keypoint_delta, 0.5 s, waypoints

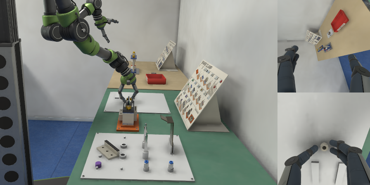R -47 450 1407, 0 100 0, -99 0 -14, 29, tips 0 -23 145, 12 23 147, -12 23 146. L -183 93 1804, 55 50 67, -32 87 -38, 126, tips 0 75 145, 12 -74 147, -12 -74 147. Base. Camera 1282, 1 28 96, 100 -4 0

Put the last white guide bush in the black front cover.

R500500500484500498516500503t500509500i500490500m500492500 L500500500500500500500500500 B500500500
